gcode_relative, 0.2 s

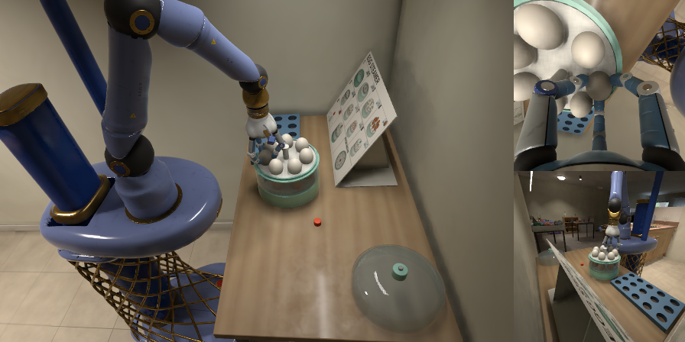R 347 196 156, 0 0 -100, -100 4 0, 36, tips 0 -26 146, 22 13 147, -23 13 146. Base. Camera 518 -543 780, -20 72 -67, 98 15 -13

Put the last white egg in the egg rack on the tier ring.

G91 G1 X0.2 Y-0.1 Z-1.5 A0.0 B0.0 C0.0 S22.0
